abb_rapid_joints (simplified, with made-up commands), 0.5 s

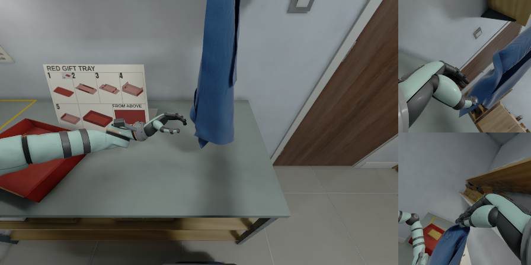R joints 116 46 -33 54 162 -96 16, 495 -39 1398, -21 63 -75, 23 78 59, 0, tips 8 40 104, 18 38 104, 1 43 108. L joints 75 63 -84 95 25 45 119, 518 61 981, -40 -91 8, -92 40 -4, 30, tips 13 -18 104, 18 -60 105, 3 -61 105. Torso joints 194. Base. Head 0 36. Camera 179 1 1313, 68 0 -73, 0 -100 0
T_ROB_R: MoveAbsJ [116.1,45.9,-33.4,54.3,161.7,-96.4,16.0], v10, fine, tool0;
T_ROB_R: g_MoveTo 0.0;
T_ROB_R: Set_thumb [8.5,40.1,104.1];
T_ROB_R: Set_index [17.6,38.3,104.2];
T_ROB_R: Set_middle [1.2,42.6,107.7];
T_ROB_L: MoveAbsJ [74.7,62.6,-84.2,94.7,25.3,45.5,119.4], v10, fine, tool0;
T_ROB_L: g_MoveTo 29.8;
T_ROB_L: Set_thumb [12.8,-18.0,104.3];
T_ROB_L: Set_index [17.6,-60.3,105.3];
T_ROB_L: Set_middle [3.2,-60.5,105.0];
Set_torso [194.1];
Set_base [0.0,0.0,0.0];
Set_head [0.1,36.1];

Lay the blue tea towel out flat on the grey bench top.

T_ROB_R: MoveAbsJ [116.1,45.8,-33.4,54.2,161.8,-96.4,15.9], v10, fine, tool0;
T_ROB_R: Set_thumb [15.0,61.5,95.0];
T_ROB_R: Set_index [15.1,25.7,97.7];
T_ROB_R: Set_middle [4.4,31.1,101.4];
T_ROB_L: MoveAbsJ [74.4,60.2,-83.1,97.2,29.1,40.7,119.9], v60, fine, tool0;
T_ROB_L: Set_thumb [13.0,-17.8,104.4];
T_ROB_L: Set_index [17.5,-60.1,105.3];
T_ROB_L: Set_middle [3.2,-61.2,105.1];
Set_base [0.0,-0.2,0.0];
Set_head [0.2,36.2];
